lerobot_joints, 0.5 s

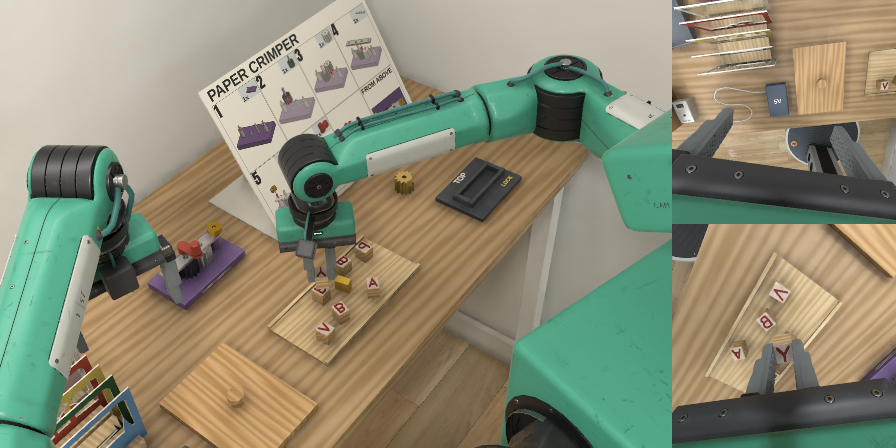R joints 88 4 -92 79 88 -87 -76, 592 96 104, 0 0 -100, 48 87 0, 19. L joints 111 67 -91 106 -77 105 -140, 519 399 295, 0 0 -100, 0 -100 0, 110. Torso joints 584. Camera -141 503 1013, 62 -37 -70, -57 -82 -6
{"right_j1.pos": 88.3, "right_j2.pos": 3.9, "right_j3.pos": -92.0, "right_j4.pos": 78.6, "right_j5.pos": 88.4, "right_j6.pos": -87.4, "right_j7.pos": -76.3, "right_grip.pos": 18, "left_j1.pos": 111.1, "left_j2.pos": 67.5, "left_j3.pos": -91.2, "left_j4.pos": 106.1, "left_j5.pos": -77.0, "left_j6.pos": 105.2, "left_j7.pos": -139.7, "left_grip.pos": 100, "t1.pos": 583.7}

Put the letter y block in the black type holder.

{"right_j1.pos": 88.7, "right_j2.pos": 11.3, "right_j3.pos": -91.1, "right_j4.pos": 83.8, "right_j5.pos": 88.5, "right_j6.pos": -88.4, "right_j7.pos": -57.9, "right_grip.pos": 14, "left_j1.pos": 111.1, "left_j2.pos": 67.5, "left_j3.pos": -91.1, "left_j4.pos": 106.0, "left_j5.pos": -76.9, "left_j6.pos": 105.2, "left_j7.pos": -139.8, "left_grip.pos": 100, "t1.pos": 583.1}
